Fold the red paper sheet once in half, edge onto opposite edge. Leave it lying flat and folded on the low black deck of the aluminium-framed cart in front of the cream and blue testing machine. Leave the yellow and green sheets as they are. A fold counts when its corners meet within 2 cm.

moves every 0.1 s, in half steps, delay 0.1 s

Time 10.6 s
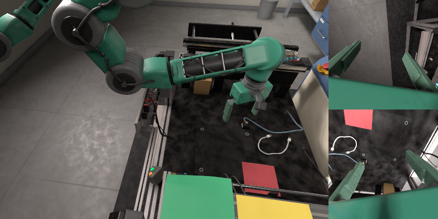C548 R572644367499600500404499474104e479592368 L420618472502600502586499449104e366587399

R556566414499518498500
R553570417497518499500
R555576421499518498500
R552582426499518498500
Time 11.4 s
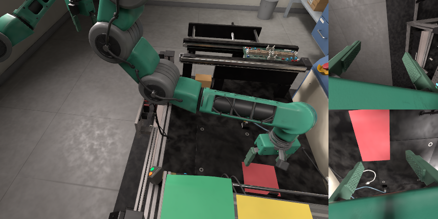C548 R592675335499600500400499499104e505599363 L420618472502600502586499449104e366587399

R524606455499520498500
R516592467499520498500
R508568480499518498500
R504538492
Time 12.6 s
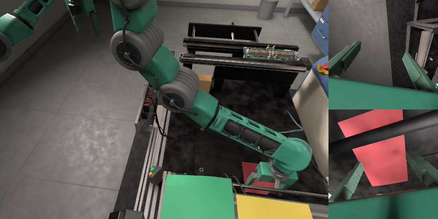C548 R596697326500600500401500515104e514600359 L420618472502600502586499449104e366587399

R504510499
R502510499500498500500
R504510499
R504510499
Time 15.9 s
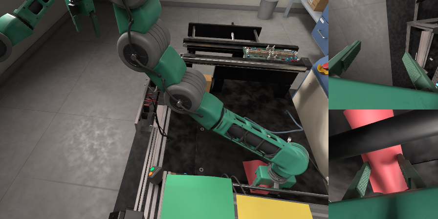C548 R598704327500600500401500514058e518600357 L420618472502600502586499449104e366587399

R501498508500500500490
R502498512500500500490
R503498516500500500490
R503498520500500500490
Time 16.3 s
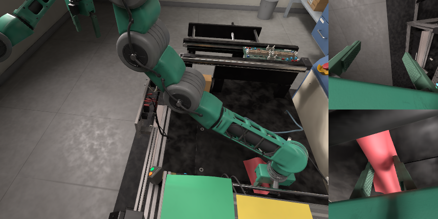C548 R598704329500600500401500514041e518600358 L420618472502600502586500449104e366587399

R504496522500500500490
R503498520500500500490
R502498518500500500490
R502500512500500500490
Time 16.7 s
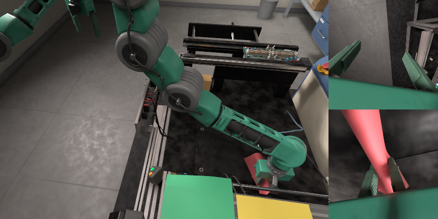C548 R599703333500600500401500514020e517601359 L420618472502600502586500449104e366587399

R502500506500500500490
R501500502500500500493
R500500500500500500495
hold
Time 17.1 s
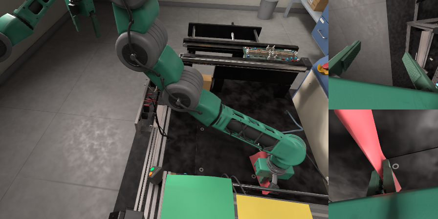C548 R599703334500600500401500514002e517601359 L420618472502600502586499449104e366587399

R500500500500500500540
R500498500500500500540
R500494500500500500540
R500492500500500500540
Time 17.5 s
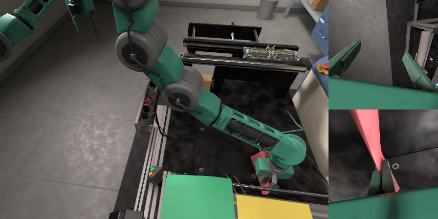C548 R599703334500600500401500514003e517601359 L420618472502600502586499449104e366587399

R500492500500500500540
R500492500500498500540
R500490500500498500540
R500490500500500500540
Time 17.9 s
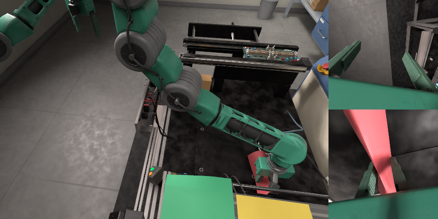C548 R599702334500600500401500514036e516601360 L420618472502600502586500449104e366587399

R500490500500502500540
R501490504500500500540
R501490510500500500540
R504494528500500500537
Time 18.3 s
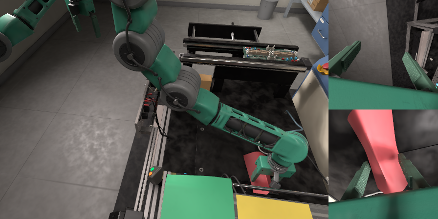C548 R599700334500600500401500514072e515601360 L420618472502600502586500449104e366587399

R505500545
R508504559
R509508562
R509510554
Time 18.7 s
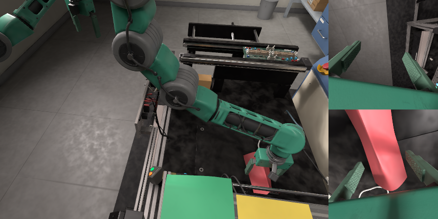C548 R601700344500600500401500514104e515601363 L420618472502600502586500449104e366587399

R506512540500500500460
R504508522500500500460
R501506510500500500460
hold
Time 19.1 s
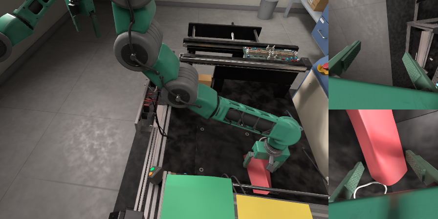C548 R602701350500600500401500514103e515601364 L420618472502600502586500449104e366587399

R500504500502500499460
R500502500502500499460
R500504500500500500460
R500502500500500500490
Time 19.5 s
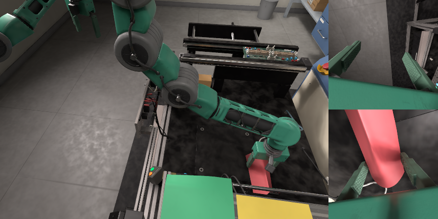C548 R601702350500600500401500514074e516601364 L420618472502600502586499449104e366587399

R500502500500500500490
R500502500500500500490
R499504498500500500490
R500504500500500500490
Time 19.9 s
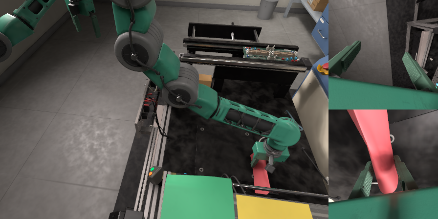C548 R602702350500600500401500514050e516601364 L420618472502600502586499449104e366587399

R500502500500500500490
R500502500500500500490
R500504500500500500490
R500502500500500500490
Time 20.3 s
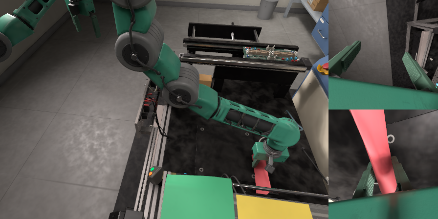C548 R602703350500600500401500514040e516601364 L420618472502600502586499449104e366587399

R500500500500500500490
R500500500500500500490
R500500500500500500490
R500500500500500500490
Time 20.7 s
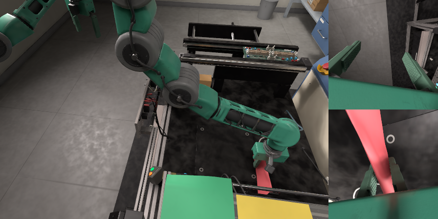C548 R602703350500600500401500514027e516601364 L420618472502600502586499449104e366587399

R500500500500500500490
R500500500500500500490
R500500500500500500490
R500500500500500500490
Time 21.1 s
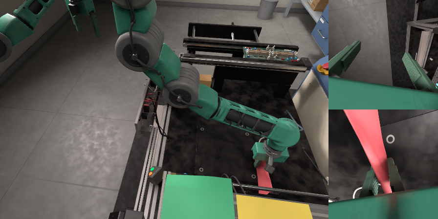C548 R602703350500600500401500514017e516601364 L420618472502600502586500449104e366587399

R500500500500500500491
R500500500500500500491
R500500500500500500490
R500500500500500500490
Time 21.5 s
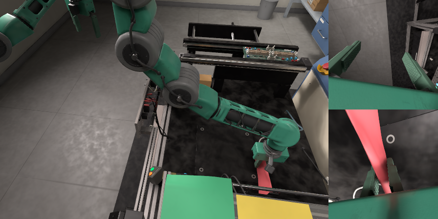C548 R602703350500600500401500514019e516601364 L420618472502600502586499449104e366587399

hold
hold
R500500500500500500493
hold
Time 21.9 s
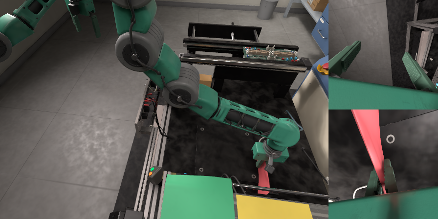C548 R602703350500600500401500514007e516601364 L420618472502600502586499449104e366587399

R500500500500500500495
hold
hold
R500500500500500500540
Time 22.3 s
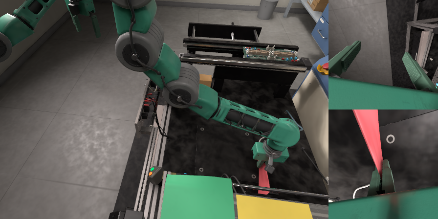C548 R602703350500600500401500514002e516601364 L420618472502600502586499449104e366587399

R500498500500500500540
R500496500500500500540
R500492500500500500540
R500492500500500500540
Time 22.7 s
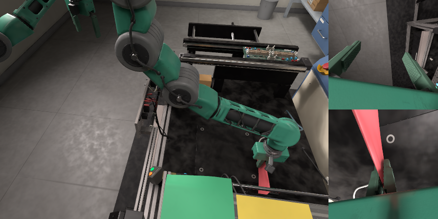C548 R602703350500600500401500514009e516601364 L420618472502600502586500449104e366587399

R500490500500500500540
R499490498500500500540
R499490496500500500540
R499492492500500500540
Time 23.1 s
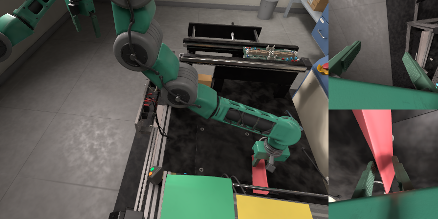C548 R601701349500600500401500514049e515601364 L420618472502600502586500449104e366587399

R496494476500500500536
R493496456
R490500429
R489502415
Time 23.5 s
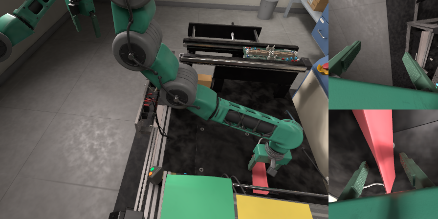C548 R600700342500600500401500514084e515601362 L420618472502600502586499449104e366587399

R487506411
R488510419500500500460
R490512442498500501460
R494508466498500501460
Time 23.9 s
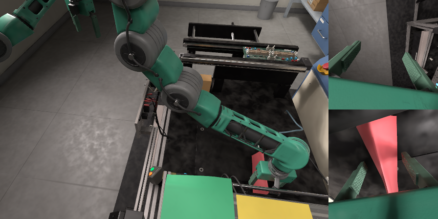C548 R598701328500600501401500514085e516600359 L420618472502600502586499449104e366587399

R498506488
R501504496
R502504499500500500460
R502502499500500500460
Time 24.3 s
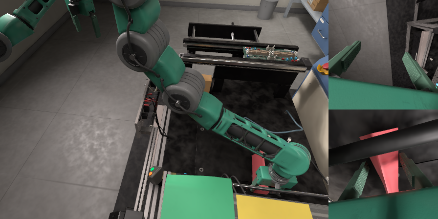C548 R598702325500600500401500514069e518600357 L420618472502600502586499449104e366587399

R500502500500500500460
R498502501500500500460
R498504501500500500490
R500504500500500500490
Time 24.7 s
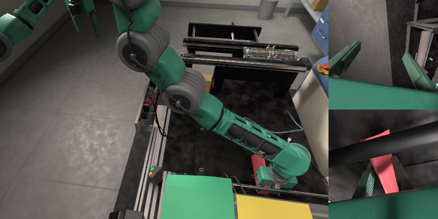C548 R598703325500600500401500514033e518600357 L420618472502600502586499449104e366587399

R500504500500500500490
R500502500500500500490
R500502500500500500491
R500500500500500500490
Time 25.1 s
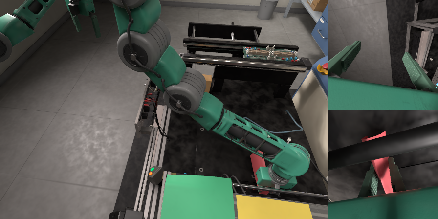C548 R598703325500600500401500514018e518600357 L420618472502600502586500449104e366587399

R500500500500500500491
R500500500500500500495
R500500500500500500495
R500500500500500500493
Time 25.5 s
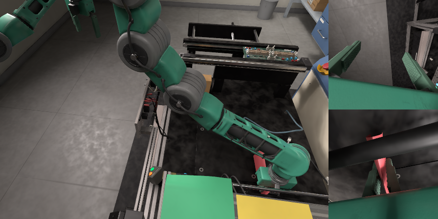C548 R598703325500600500401500514009e518600357 L420618472502600502586500449104e366587399

R500500500500500500495
hold
hold
R500498500500500500540
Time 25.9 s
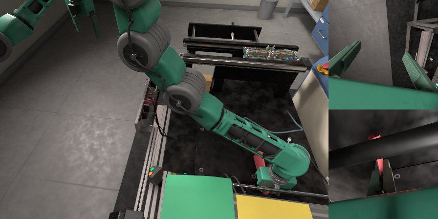C548 R598703325500600500401500514002e518600357 L420618472502600502586499449104e366587399

R500494500500500500540
R500492500500500500540
R500494500500500500540
R500494500500500500540
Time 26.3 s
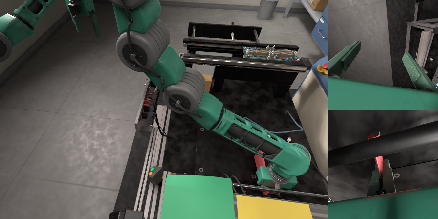C548 R598702325500600500401500514006e518600357 L420618472502600502586500449104e366587399

R502492499500500500540
R502488499500500500540
R500484500500500500538
R500478500
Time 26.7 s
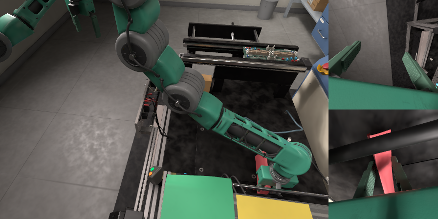C548 R598700325500600500401500514045e517600357 L420618472502600502586499449104e366587399

R497478499
R500478494
R499482490500500500460
R497488486500500500460
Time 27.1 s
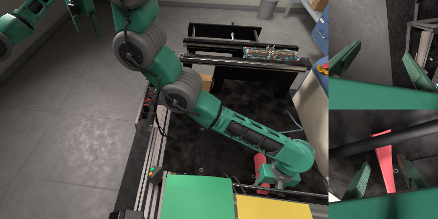C548 R598696324500600500401500514065e515600358 L420618472502600502586500449104e366587399

R497494486500500500460
R499498490500500500460
R501500496500500500460
R500500500500500500460
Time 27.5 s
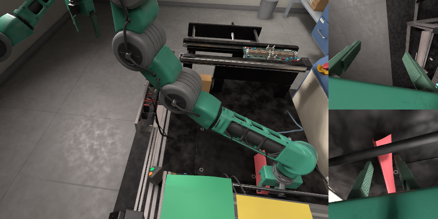C548 R597695322500600500401500514042e515600357 L420618472502600502586499449104e366587399

R500500500500500500460
R500498500500500500467
hold
R500496500
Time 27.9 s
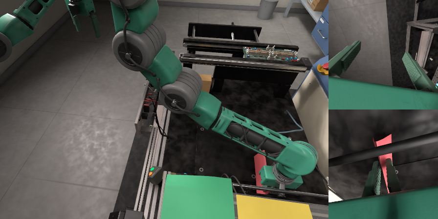C548 R598695322500600500401500514006e515600357 L420618472502600502586499449104e366587399

hold
R500498500
hold
hold
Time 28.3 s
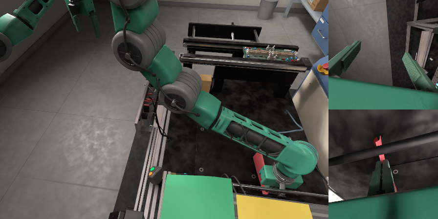C548 R597695322500600500401500514002e515600357 L420618472502600502586500449104e366587399

hold
hold
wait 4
R502496506499514492500
R506492511497526484500
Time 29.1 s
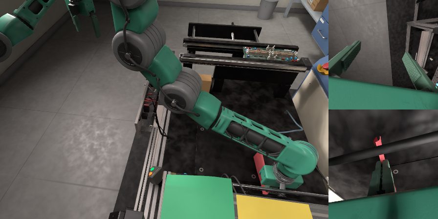C548 R597695322500600500401500514002e515600357 L420618472502600502586499449104e366587399

R504490518495536479500
R500490519493536479500
R496488518493538479500
R492488513491536480500
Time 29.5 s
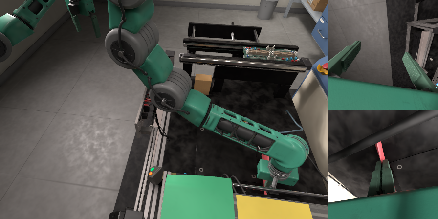C548 R598693325511599496406512533002e507602361 L420618472502600502586500449104e366587399

R485490512491536480500
R482492509489536481500
R480494505487538481500
R479494501485536482500
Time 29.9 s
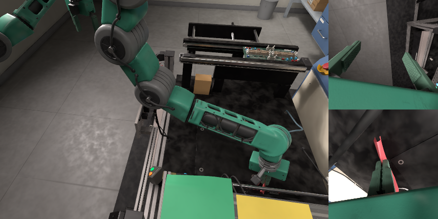C548 R596691327522597486419526553002e496604366 L420618472502600502586500449104e366587399

R477496500483536483500
R474498499484536485500
R473498495484538485500
R474496492482538485500
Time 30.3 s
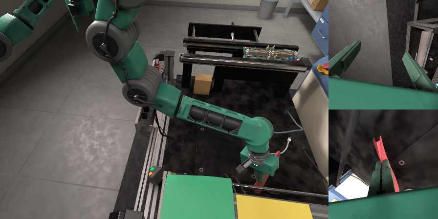C548 R591690327527592470438540567002e486605369 L420618472502600502586500449104e366587399

R473498490481538488500
R469502492481536490500
R471500489480536490500
R470500487480536490500
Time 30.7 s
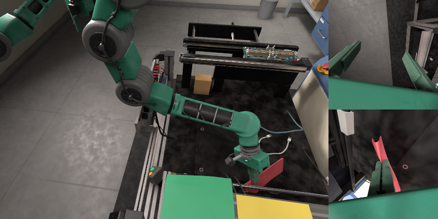C548 R586690326525585453459553574002e482605369 L420618472502600502586500449104e366587399

R469502485478538491500
R469502485478538493500
R469506485477538495500
R471506483478536497500
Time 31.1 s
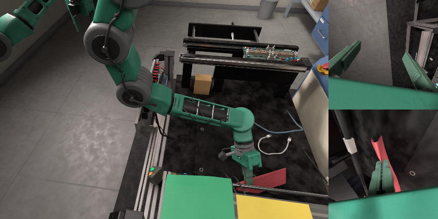C548 R580690323517576437480565573001e482606369 L420618472502600502586500449104e366587399

R472508482478536497500
R476508481478536499500
R479506482477538500500
R485506486477536502523
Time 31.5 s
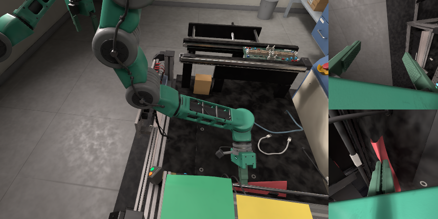C548 R574692320499564423500577564001e493607368 L420618472502600502586499449104e366587399

R493504492485524501500
R497506499
R496506501
R497508503501500502500
